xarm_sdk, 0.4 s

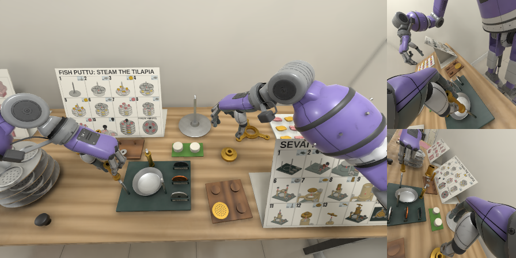R 451 -102 234, 0 0 -100, 65 76 0, 60, tips 15 10 124, 24 85 125, 7 85 125, -10 40 66. L 337 227 192, -1 0 -100, 0 100 0, 8, tips 15 -33 125, 25 -56 127, 6 -56 125, -10 -43 55. Base. Head 0 48. Camera 98 0 621, 67 0 -74, 0 -100 0
right.set_servo_cartesian([450.6, -102.4, 234.0, 179.9, 0.1, 139.8])
right.set_gripper_position(531)
right.move_thumb(15.1, 9.7, 124.4)
right.move_index(23.8, 84.7, 125.5)
right.move_middle(6.5, 84.7, 125.4)
right.move_ring(-10.0, 40.0, 66.1)
left.set_servo_cartesian([337.0, 227.0, 192.4, -179.9, -0.5, 179.8])
left.set_gripper_position(69)
left.move_thumb(15.2, -33.2, 124.6)
left.move_index(24.7, -56.1, 126.5)
left.move_middle(5.9, -55.9, 125.2)
left.move_ring(-10.1, -43.2, 55.5)
base.move(0.0, 0.0, 0.0)
head.move(0.0, 48.0)

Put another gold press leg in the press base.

right.set_servo_cartesian([450.6, -102.4, 233.8, 179.9, 0.1, 139.8])
right.set_gripper_position(526)
right.move_index(23.9, 84.8, 125.5)
right.move_ring(-10.0, 40.3, 65.7)
left.set_servo_cartesian([336.4, 226.4, 182.2, -178.0, -3.0, 180.0])
left.set_gripper_position(0)
left.move_thumb(17.4, -46.8, 120.7)
left.move_index(22.1, -46.7, 123.0)
left.move_middle(5.6, -51.3, 122.9)
left.move_ring(-10.1, -43.2, 55.4)
